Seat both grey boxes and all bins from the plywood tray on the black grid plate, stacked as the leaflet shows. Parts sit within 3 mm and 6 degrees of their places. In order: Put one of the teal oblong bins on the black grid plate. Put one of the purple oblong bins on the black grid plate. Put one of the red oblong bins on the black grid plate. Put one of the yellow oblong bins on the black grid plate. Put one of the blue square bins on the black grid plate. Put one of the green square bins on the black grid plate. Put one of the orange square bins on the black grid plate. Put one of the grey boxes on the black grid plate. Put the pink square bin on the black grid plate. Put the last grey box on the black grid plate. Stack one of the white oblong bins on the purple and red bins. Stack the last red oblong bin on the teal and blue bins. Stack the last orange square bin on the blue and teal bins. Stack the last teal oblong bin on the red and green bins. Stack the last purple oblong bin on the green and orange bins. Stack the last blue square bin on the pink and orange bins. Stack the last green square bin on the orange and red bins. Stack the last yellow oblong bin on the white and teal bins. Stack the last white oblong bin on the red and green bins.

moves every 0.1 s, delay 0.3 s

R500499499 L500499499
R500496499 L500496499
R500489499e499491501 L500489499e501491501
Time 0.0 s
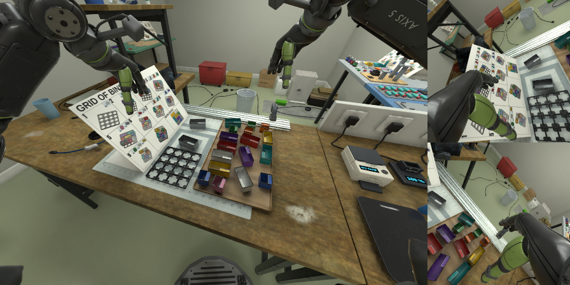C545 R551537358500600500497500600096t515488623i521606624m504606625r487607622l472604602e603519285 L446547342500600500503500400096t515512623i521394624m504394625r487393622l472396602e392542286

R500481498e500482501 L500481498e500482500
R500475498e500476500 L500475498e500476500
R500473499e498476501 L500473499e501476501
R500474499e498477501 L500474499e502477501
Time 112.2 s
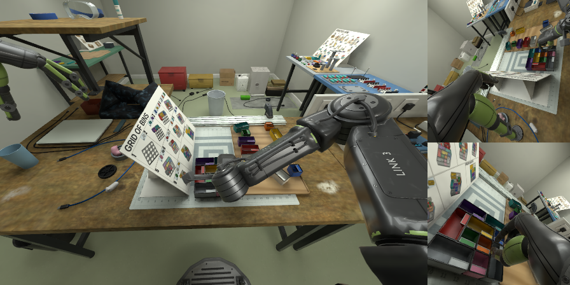C545 R513611323505598518508482598003t515534624i516560625m507543573r490540566l479539560e578540306 L414536316500600500430500429096t515512623i521394624m504394625r487393622l472396602e373545259

R543501532500499502500e538501474
R537502524e529503478
R528502516e518503485
R515501507
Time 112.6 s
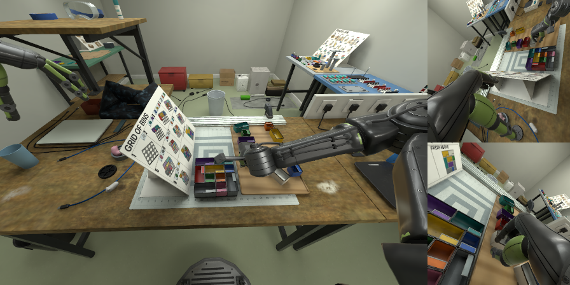C545 R532612337503599516507484598003t515534624i516560625m507543574r490540566l479539560e600539295 L414536316500600500430500429096t515512623i521394624m504394625r487393622l472396602e373545259

R505499502
hold
hold
R497506497499500501500
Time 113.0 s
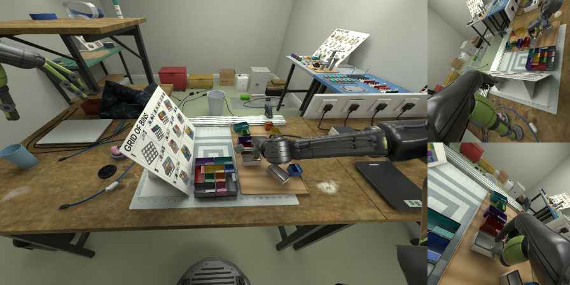C545 R544613345501599516506484598003t515534624i516560625m507543574r490540566l479539560e609540288 L414536316500600500430500429096t515512623i521394624m504394625r487393622l472396602e373545259

R494512495
R496514496
R500514498
R502513498
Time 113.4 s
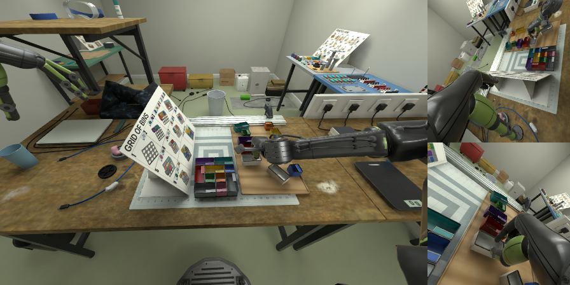C545 R544614345501599515506484599003t515534624i516560625m507543574r490540566l479539560e609541288 L414536316500600500430500429096t515512623i521394624m504394625r487393622l472396602e373545259

R502510498
R501505498
hold
hold
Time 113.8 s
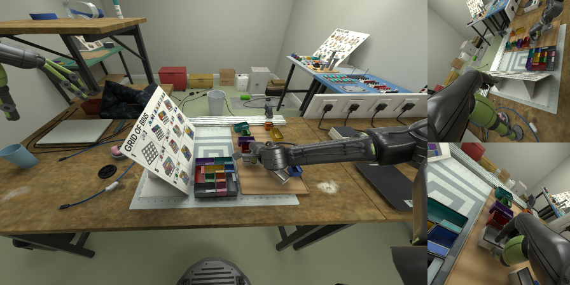C545 R543620344501599515506485599003t515534624i516560625m507543574r490540566l479539560e608544290 L414536316500600500430500429096t515512623i521394624m504394625r487393622l472396602e373545259

hold
Rt500504500i501495500
hold
Ri501495500
Rt500503500i500495500
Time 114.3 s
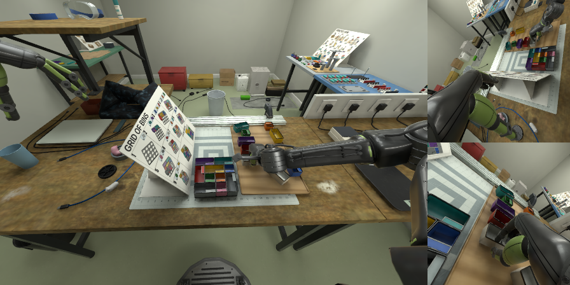C545 R543622343501599515506485599003t515534624i516560625m507543574r490540566l479539560e608546290 L414536316500600500430500429096t515512623i521394624m504394625r487393622l472396602e373545259

Rt500503500i500495500
Rt500503500
R501495499t500499500
R501489499t500504499i501494498m500500499r500500499l500500499
